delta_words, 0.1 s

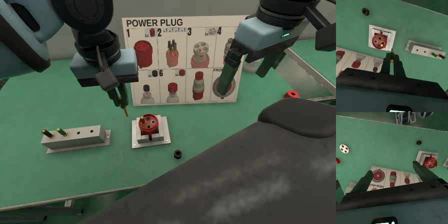R 168 213 244, 0 100 0, -88 0 -47, 110. L -117 270 233, 0 100 0, -99 0 -15, 10. Camera 453, 0 81 59, 100 0 0

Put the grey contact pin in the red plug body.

R right 0 L right 39 down 2 away 4 tipaway 0 close 10
